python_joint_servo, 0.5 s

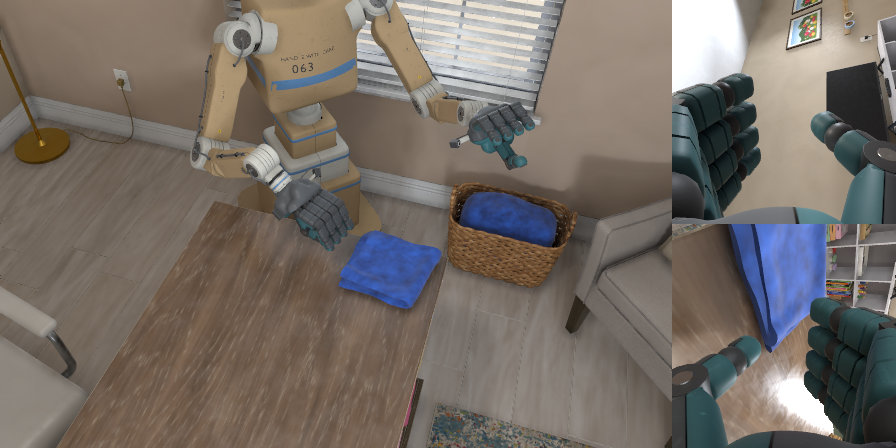R joints 32 34 101 49 -70 -5, 712 -248 876, 72 39 -57, 54 20 82, 47, tips 0 -38 180, 43 35 184, 14 35 184, -14 35 184, -43 35 184. L joints 50 17 81 28 -13 -25, 861 177 1137, 91 -24 34, 40 21 -89, 55, tips 0 42 180, 43 -39 184, 14 -39 184, -14 -39 184, -43 -39 184. Torso joints 366. Camera 1728 -751 2145, -61 31 -73, 45 89 0
right.servo_j([0.555, 0.594, 1.765, 0.858, -1.217, -0.088])
right.gripper.move(0.047)
right.move_thumb(0.000, -0.038, 0.180)
right.move_index(0.043, 0.035, 0.184)
right.move_middle(0.014, 0.035, 0.184)
right.move_ring(-0.014, 0.035, 0.184)
right.move_little(-0.043, 0.035, 0.184)
left.servo_j([0.865, 0.294, 1.406, 0.485, -0.230, -0.431])
left.gripper.move(0.055)
left.move_thumb(0.000, 0.042, 0.180)
left.move_index(0.043, -0.039, 0.184)
left.move_middle(0.014, -0.039, 0.184)
left.move_ring(-0.014, -0.039, 0.184)
left.move_little(-0.043, -0.039, 0.184)
torso.move(0.366)

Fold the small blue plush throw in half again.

right.gripper.move(0.048)
right.move_thumb(0.000, -0.038, 0.181)
left.servo_j([0.863, 0.294, 1.409, 0.845, -0.302, -0.454])
left.move_index(0.043, -0.040, 0.184)
left.move_middle(0.014, -0.040, 0.184)
left.move_ring(-0.014, -0.040, 0.184)
left.move_little(-0.043, -0.040, 0.184)
